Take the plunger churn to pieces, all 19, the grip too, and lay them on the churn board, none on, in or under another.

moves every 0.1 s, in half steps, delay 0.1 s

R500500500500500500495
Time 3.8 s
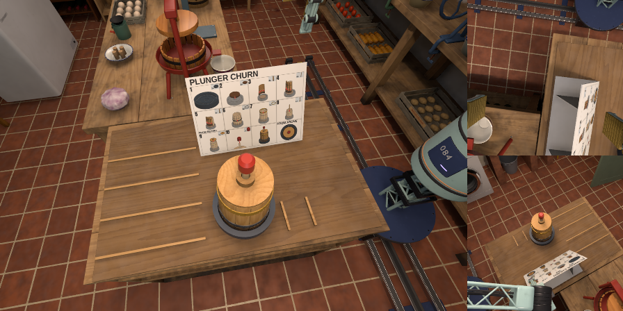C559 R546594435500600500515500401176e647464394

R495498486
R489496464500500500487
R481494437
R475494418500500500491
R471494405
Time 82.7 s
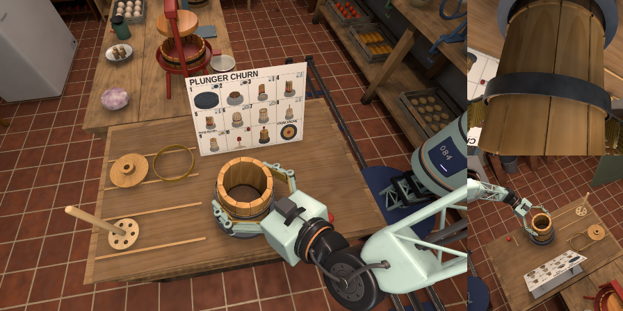C559 R501642311446550567422500437167e613509293

R500482500
R501482499
R501480499
R500476500
R500476500
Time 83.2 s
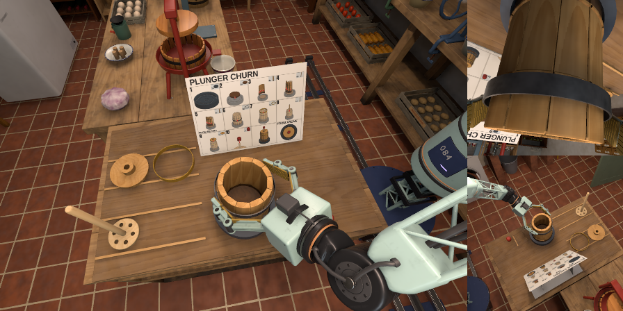C559 R501638311446550567422500437167e614506293

R500480500
hold
hold
R500500500
hold
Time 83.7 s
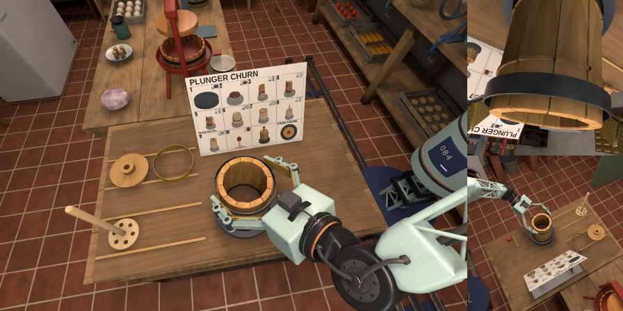C559 R501633311446550568422500437167e616504294

R500496500
R500488500
R500474500
R500458500
R500448500
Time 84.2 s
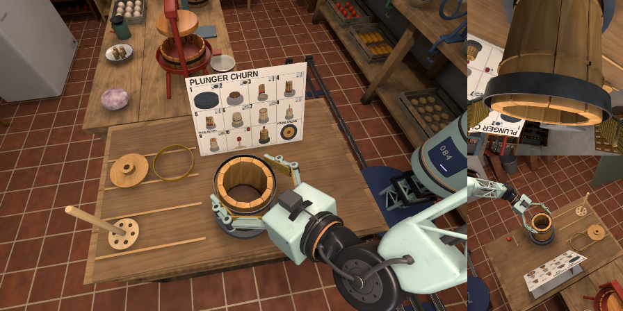C559 R501631311446550568422500437167e617503295

R497442500
R489444497
R458458489
R430476482
R411494478
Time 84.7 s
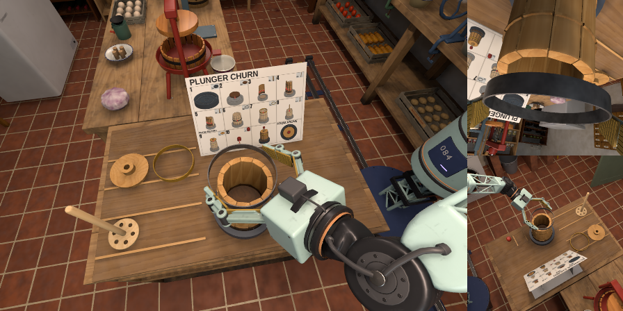C559 R498617310446551567422500437167e620497298

R404498476501498504500
R401502476
R401504476
R399502475
R398500473
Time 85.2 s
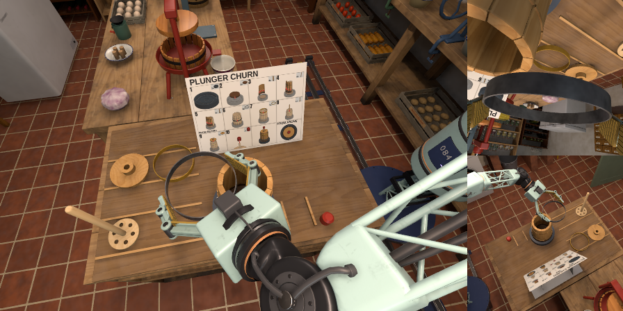C559 R473616304449552569420502440167e607515295

R397502475
R401508476
R412528480
R426552483
R451576490
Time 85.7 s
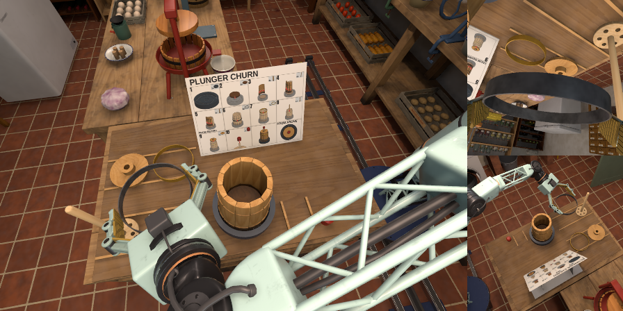C559 R447619297450554568421502439167e592545291

R475594496
R490600501
R499602501
R500602500
R501600499
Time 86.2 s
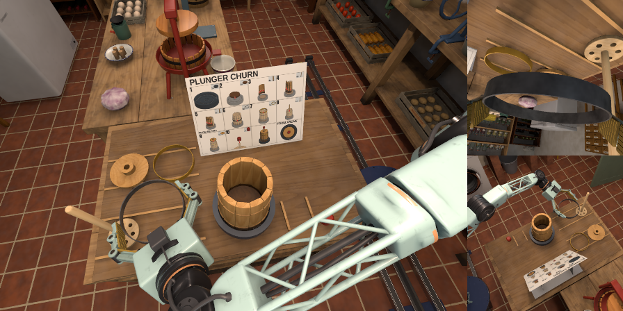C559 R440643296446550568422500438167e587566289

R500602497
R499600499
R500592500
R500578500
R501558499
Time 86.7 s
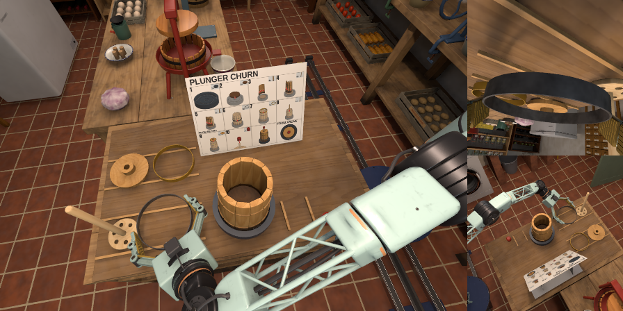C559 R440669296447550568421500438167e584584288

R500544497
R501534499
R500530500
R500524500
R500520500
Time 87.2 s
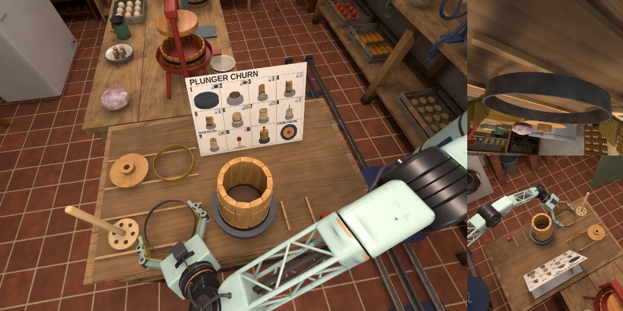C559 R440681296446550568422500438167e584594287

R500512500
hold
hold
R500512500500498500515
hold
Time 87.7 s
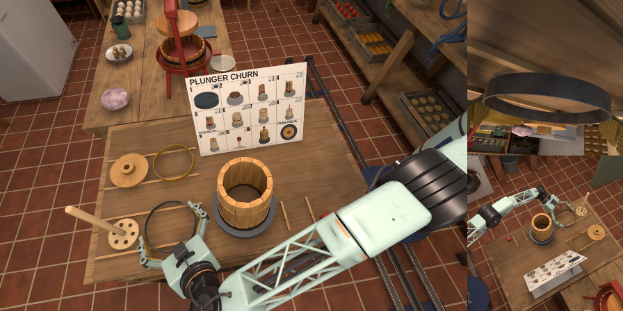C559 R440682296446550567422499438167e583595288

hold
hold
hold
hold
R500480500
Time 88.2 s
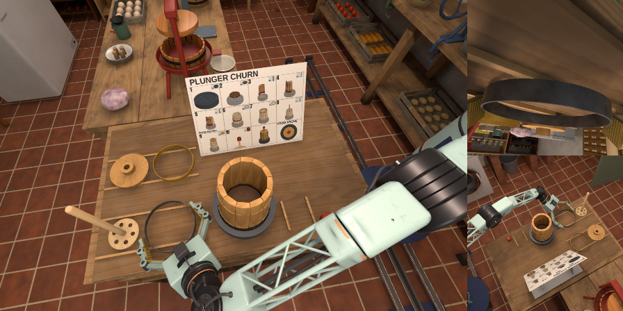C559 R440684296445550567422499437176e583595288

R497456500
R497428500499502499500
R499416499497504497486
R506406500493506495500
R511402501488508495467
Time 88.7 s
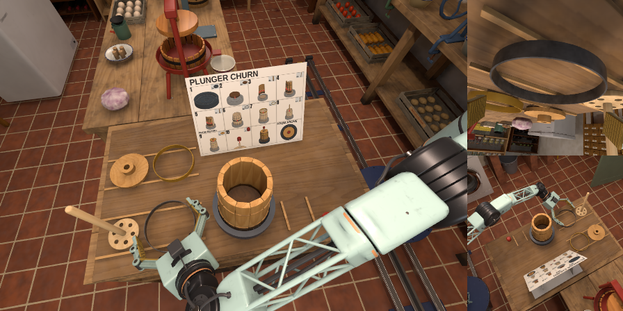C559 R440671296446551567422500438176e584585288

R518400502483512493500
R523398501479516492460
R527400503478518490472
R528400504478518490467
R535404506478518490500
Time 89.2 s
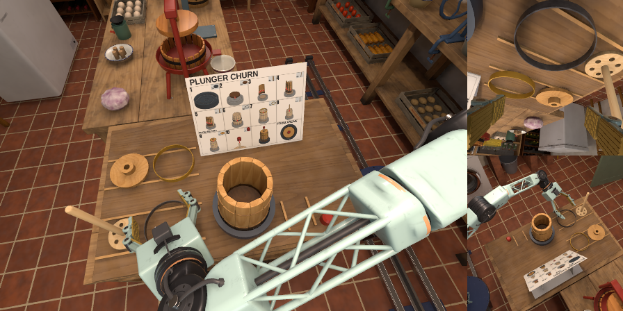C559 R445644296455563564416494446125e586563292

R546410507475520490471
R562418509474522489500
R572428511471522486475
R579444513470522487500
R584454516470522487480
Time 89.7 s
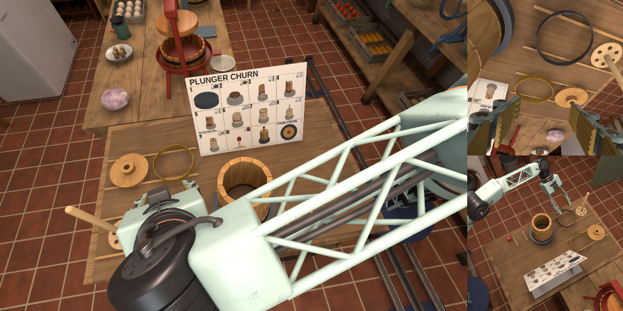C559 R458621297470579554408491462076e591540299

R588462515468522486500
R593468514467524484485
R595476517467524484500
R595486517468522483492
R598494517468522483500
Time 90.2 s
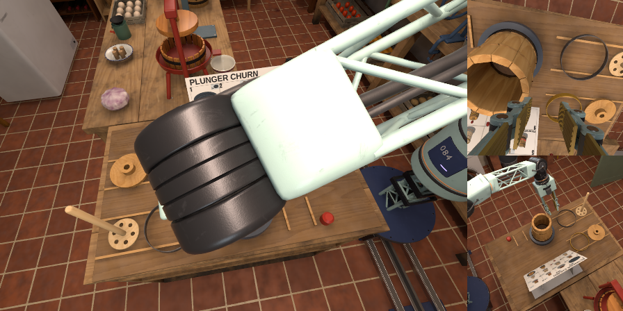C559 R480612300483591537402490481047e603510312

R600500515467524484494
R601500517467524484500
R600504518468522483496
R588516518471518486500
R571526514475516487500
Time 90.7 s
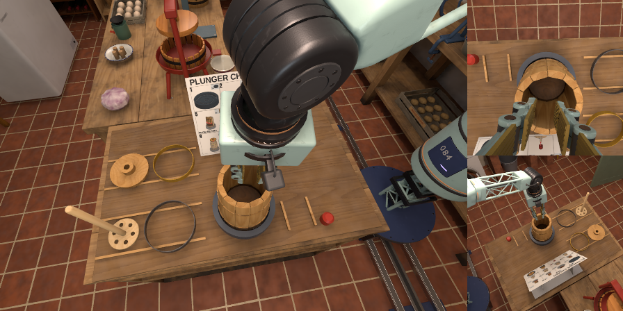C559 R506611304497599513400497501032e617488327

R542530508485510489500
R514532504
R500520500
R497508500
hold
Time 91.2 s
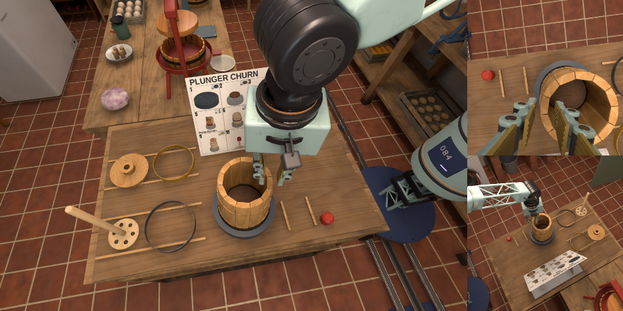C559 R519618307504600499401504510030e619484333

R500502500
hold
hold
R501510501
R504522502
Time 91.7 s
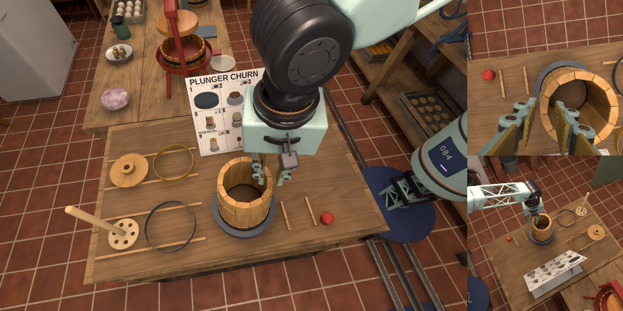C559 R518618307505600499401505510030e619484333

R504532502
R503536503
R503536503
R503534500
R501526499
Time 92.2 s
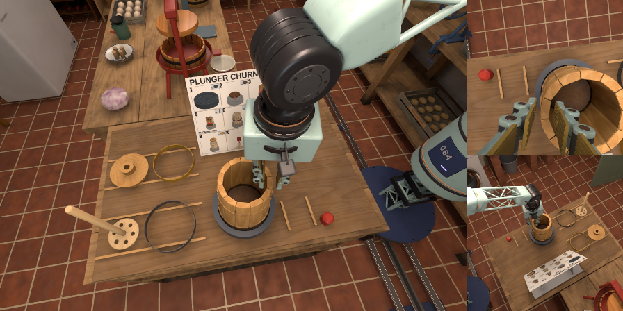C559 R519626307505600499401505510030e616487333

R500520500
R500510500
hold
hold
hold
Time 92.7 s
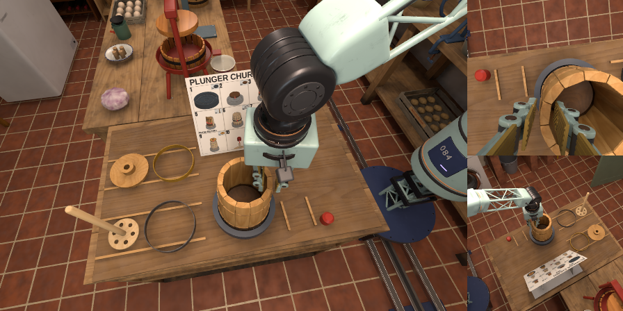C559 R519631307505600499401505510030e615488332

R500502500500500500470
hold
hold
hold
hold
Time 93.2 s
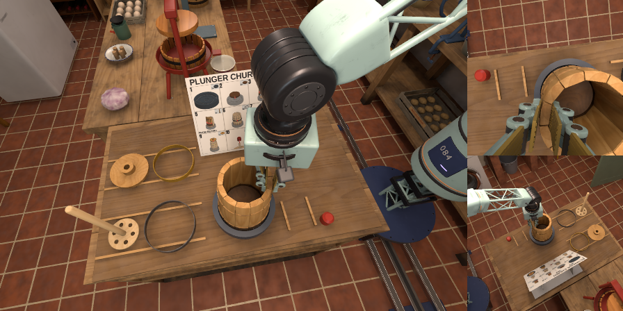C559 R519631307505600499401505510015e615488332

hold
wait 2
R500492500
R500484500
R500476500
R500472500
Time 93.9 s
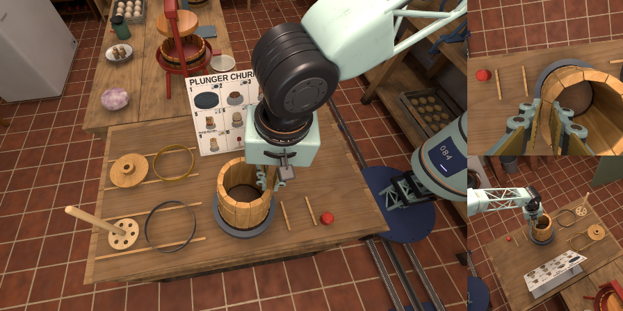C559 R520629307504600499401505510015e616487333

R500466500
R500464500
R500470500
R500478500
R500488500
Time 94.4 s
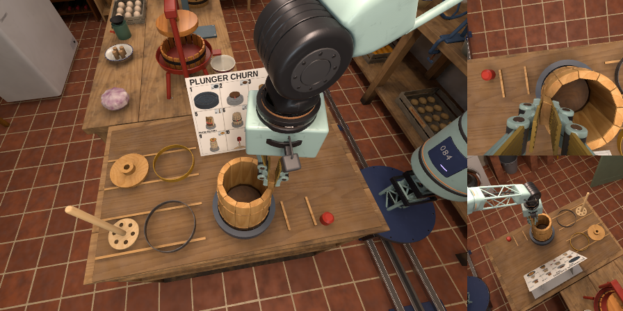C559 R519621307504600499401504510015e619484333

hold
hold
hold
R503484500
R513472499
R545470497497496500500
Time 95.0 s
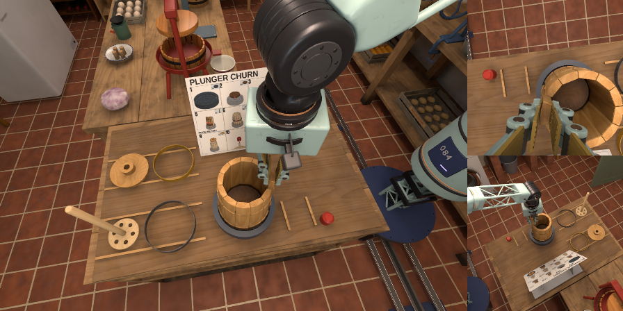C559 R520619307505600499401505510015e619483333

R581482497496494501500
R600492504490492501500
R603496510485492498500
R600502515482492495500
R601502517479492495500
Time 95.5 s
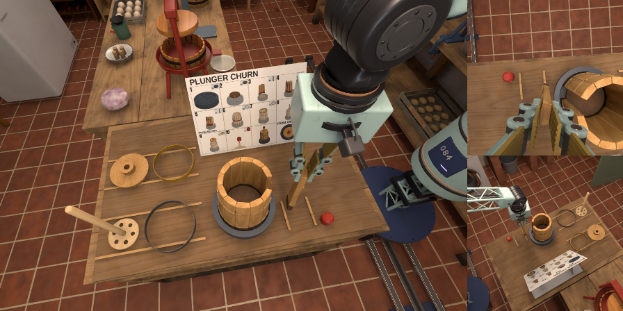C559 R537615307502600495400502505015e636469338

R602502518479494495500
R602502521479494495500
R600504518479492495500
R601504517478490496500
R600510518479492495500
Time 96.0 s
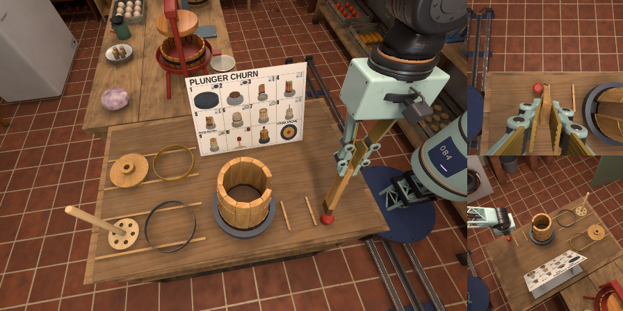C559 R564616312502597476400502499015e653457348

R600516518479492495500
R595528517480490496500
R593538516480490496500
R587548516482492495500
R581550516483492496500
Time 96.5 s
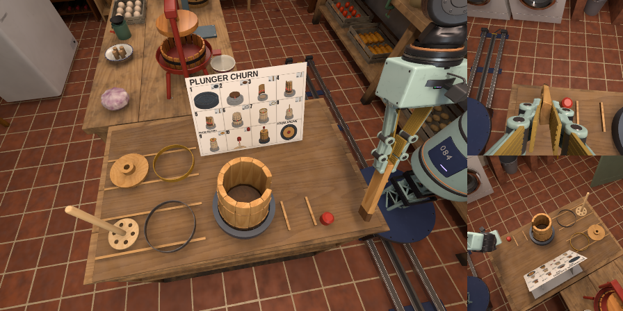C559 R594622317504590457400500490015e662452357

R567542512486492496500
R549532510492494497500
R525516504497496497500
R508506500
R500500500
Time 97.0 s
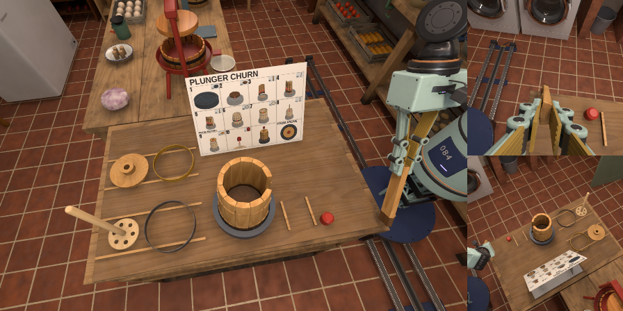C559 R609632319507585447401499486015e657455362

hold
hold
R500500500497500500500
R501506501
R500516503
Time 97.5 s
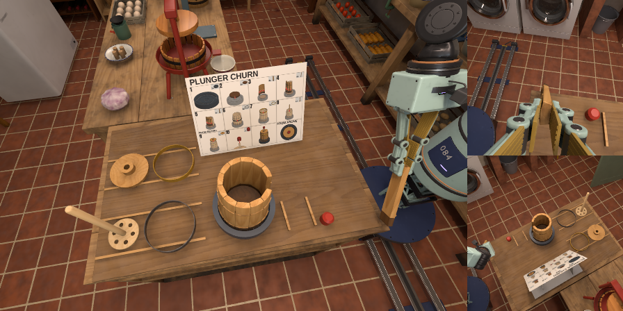C559 R609632319508585448401500485015e657455362

R498528504
R498538507
R496542514504502499500
R494544527509506498500
R494544538513506496500
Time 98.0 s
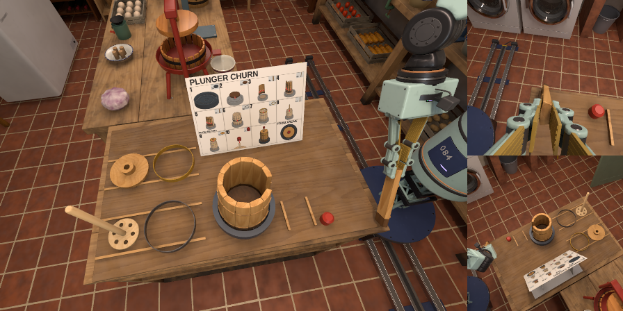C559 R609639321509584447401501485015e648459364

R490546549519506494500
R490554549525506491500
R488560546530504489500
R489562542532500490500
R488562538533496489500
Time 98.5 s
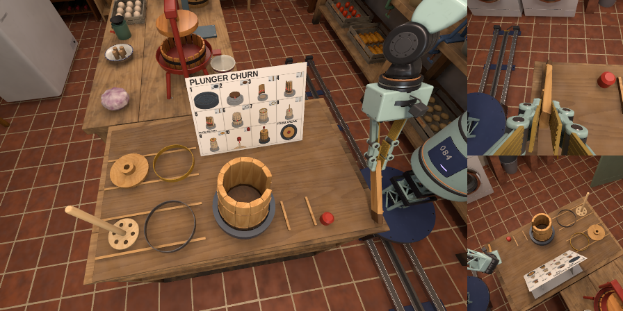C559 R607652334513590459401510491015e638466366

R491560535533494489500
R491560529535494491500
R493556522532492493500
R493550517527490497500
R497546511523490498500
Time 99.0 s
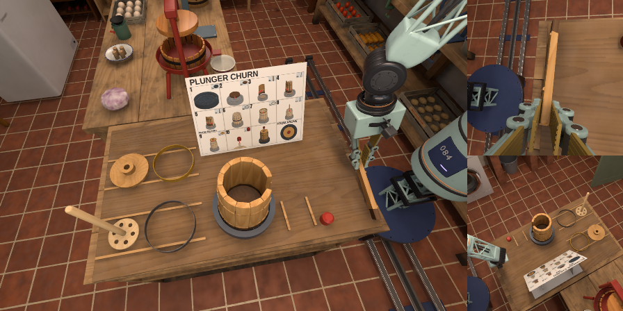C559 R604668342524595483403523490016e624476358

R497542508521492500500
R497536505517492501500
R498530504515492502500
R498524504511494503500
R500518503510496502500
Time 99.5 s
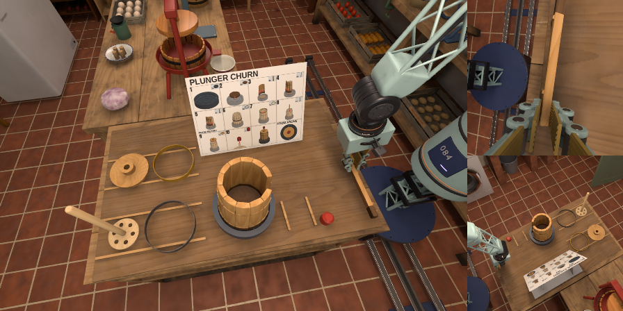C559 R604679345527596499404526486016e616484349

R500518503
R499518501501498501500
hold
R499514501
hold
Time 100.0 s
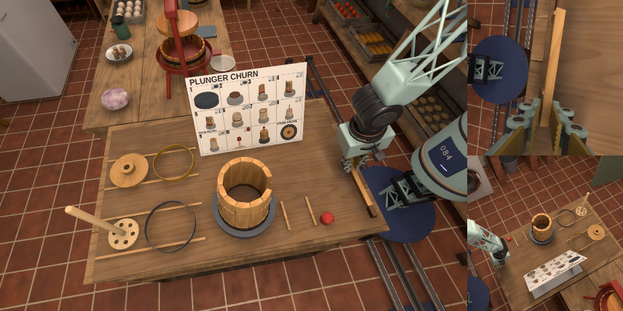C559 R604680345526596503405526486015e615485346

R499510501
R499506501
R499504501501498501515
R499504501501498501509
hold
hold
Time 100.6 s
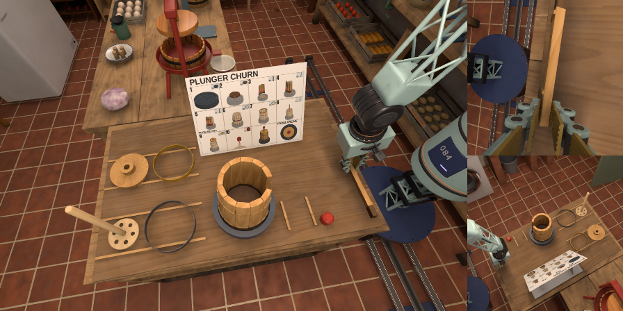C559 R603680345526597504405526485024e615485346

R501500499500500500500
hold
hold
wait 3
R497486500
R492472500
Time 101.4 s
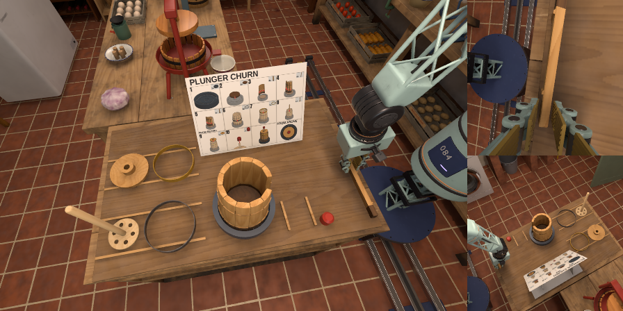C559 R603680345526597504405526485024e615485346

R490458498
R487452498
R487448498
R485450498
R487458498
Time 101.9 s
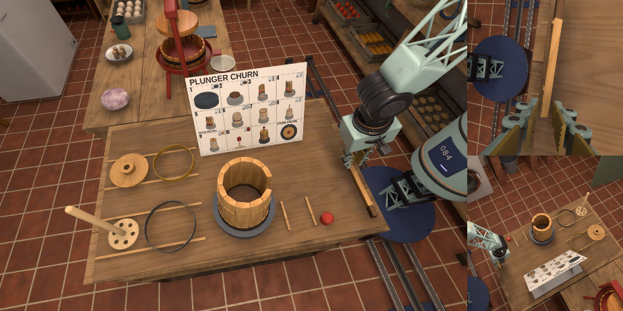C559 R601669345525597504404525485024e623478347

R492468500
R494484500
R497496500
hold
hold
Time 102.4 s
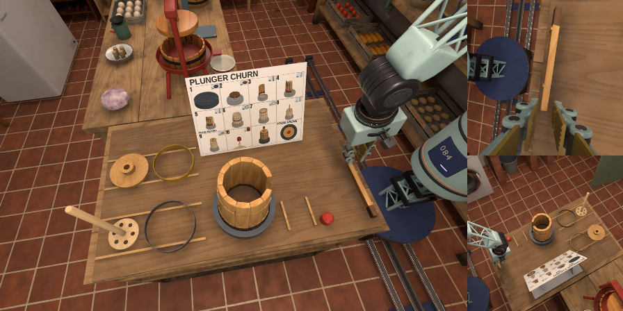C559 R599662344525597504405526485024e628474348

R488482495499498501500
R472460490500496503505
R457436485500494506500
R444426480500492506503
R439420480498492504500
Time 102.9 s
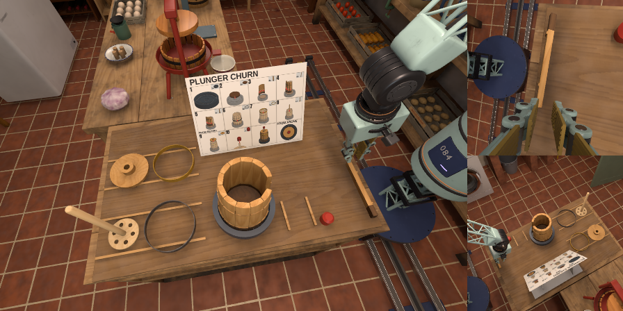C559 R593654342523597504404523482024e633470347

R437420478497492505500
R439420480497492505500
R439418480498492507500
R436422477498492507500
R436424477498492507500
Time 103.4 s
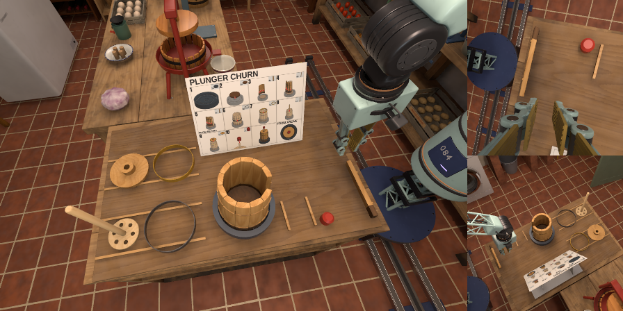C559 R579634338518598504405519476027e642463347

R429430475497492505500
R421442472497492505503
R413460468498492507500
R407478465498492507500
R402494462498492507500
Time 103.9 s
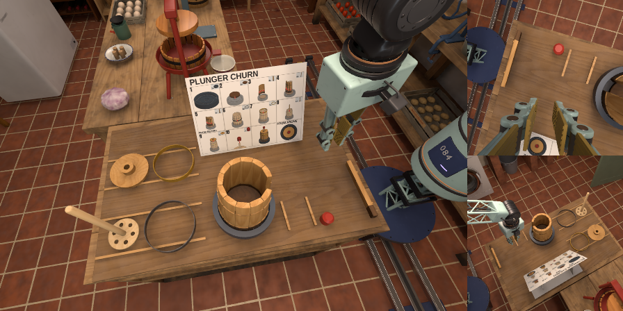C559 R557615330512599503406512467028e642464345

R400506463498494507500
R402512462498494507500
R403514464497494508500
R406518464497494508500
R413522468497496508500
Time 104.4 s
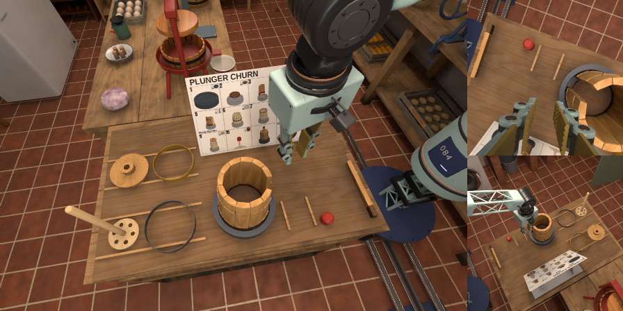C559 R531615320509600503408509461030e626476339

R442538477498496507500
R471548488498498507500
R492550497
R499546501
R501538501
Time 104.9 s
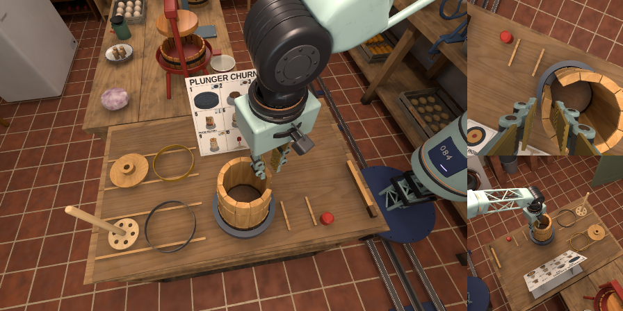C559 R518625315506600502409506459030e616486336

R501528501
R503514500
hold
R500500500
hold
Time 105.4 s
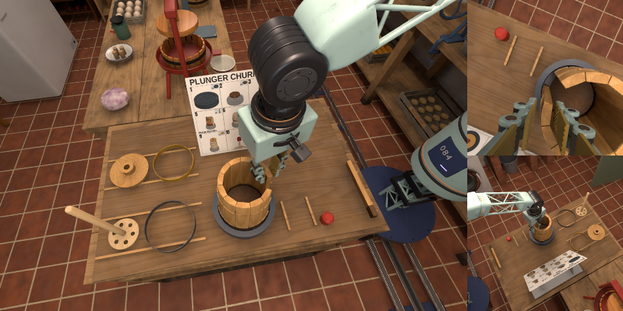C559 R519631316505600501409505459030e615487336

hold
hold
R500500500500500500470
hold
hold
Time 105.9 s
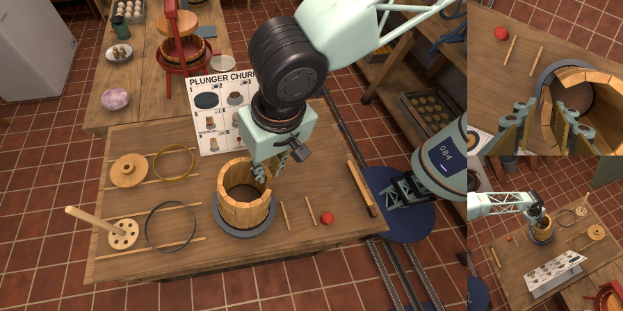C559 R518631316504600501409505459030e615487336

hold
hold
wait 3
R500490500
R500480500
R500468500
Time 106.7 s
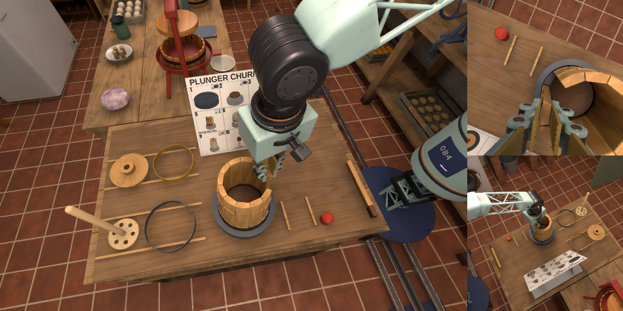C559 R518630316504600501409505459015e615487336

R500460500
R501448501
R512442505
R542456516500504500500
R573474531501506501500
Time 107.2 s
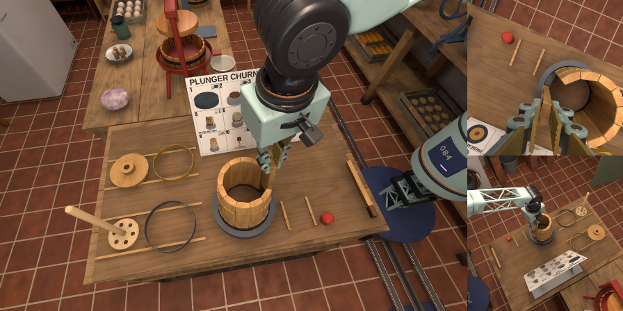C559 R520617316504600501409504459015e620482337

R593488543503506500500
R597494548504508499500
R594500550507508499500
R594502550509508498500
R592502552509508498500
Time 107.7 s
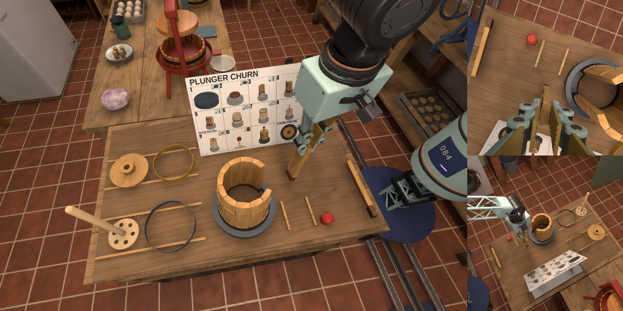C559 R545616328500600504406501466015e639466343

R591504553509508498500
R592504555510508499500
R592502552510508499500
R592502552510508499500
R591502550509508498500
